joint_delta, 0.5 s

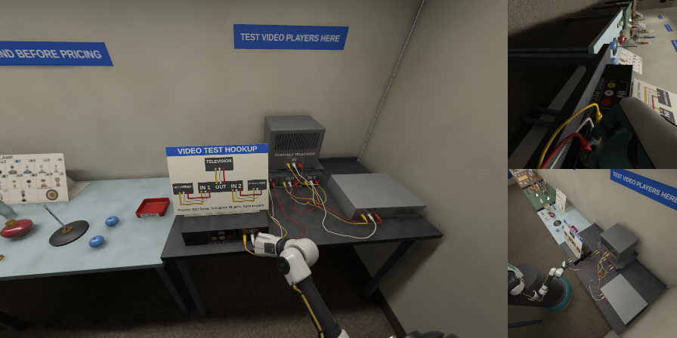R joints -9 13 122 35 -58 -85, 451 -221 51, 70 -21 -68, 29 96 0, 0, tips 15 37 125, 16 58 127, 7 45 65, -10 42 59, -21 41 53. Torso joints 367. Base. Head -21 32. Camera 86 -36 689, 77 -31 -56, -37 -93 1

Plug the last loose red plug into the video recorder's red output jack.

R515505487506499501500t501510497i502490497r500500499l500500500 B500500500
